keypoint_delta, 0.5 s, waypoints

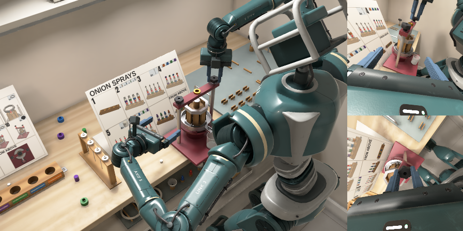R 129 808 1102, -2 100 2, 99 2 -10, 28. L -60 854 893, 57 21 79, 81 0 -58, 109. Base. Camera 1057, -2 67 74, 100 3 0

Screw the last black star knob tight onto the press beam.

R500500500489500501511500498 L500500500 B500500500
